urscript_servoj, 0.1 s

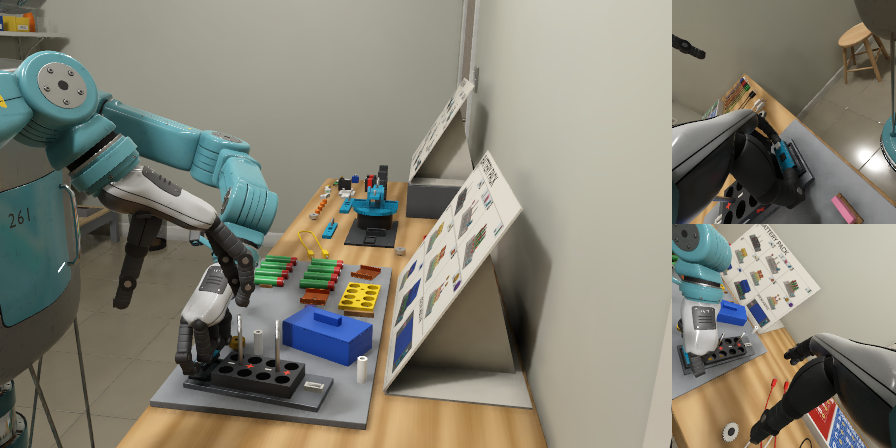R joints 102 76 -80 134 74 -73 46, 437 -265 196, 0 0 -100, 97 25 0, 96, tips 15 -12 123, 21 106 124, 4 106 125. L joints 81 6 -87 81 94 -56 -36, 418 -113 26, -1 0 -100, 24 97 -1, 25, tips 16 -20 106, 17 -74 107, 6 -45 63. Torso joints 282. Camera 611 -827 442, -3 96 -28, 100 4 2
servoj([1.7844, 1.3235, -1.3988, 2.3357, 1.2882, -1.2657, 0.8111]) # right
rq_move(0) # right
set_thumb([0.015, -0.012, 0.123]) # right
set_index([0.021, 0.106, 0.124]) # right
set_middle([0.004, 0.106, 0.125]) # right
servoj([1.4069, 0.1129, -1.5234, 1.4221, 1.6373, -0.9855, -0.6244]) # left
rq_move(190) # left
set_thumb([0.016, -0.020, 0.106]) # left
set_index([0.017, -0.074, 0.107]) # left
set_middle([0.006, -0.045, 0.063]) # left
set_torso([0.282])

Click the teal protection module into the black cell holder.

servoj([1.7860, 1.3238, -1.3975, 2.3364, 1.2898, -1.2670, 0.8111]) # right
servoj([1.3984, 0.1111, -1.5384, 1.4091, 1.6383, -0.9678, -0.6397]) # left
rq_move(229) # left
set_thumb([0.016, -0.025, 0.105]) # left
set_index([0.017, -0.070, 0.106]) # left
set_middle([0.006, -0.045, 0.062]) # left
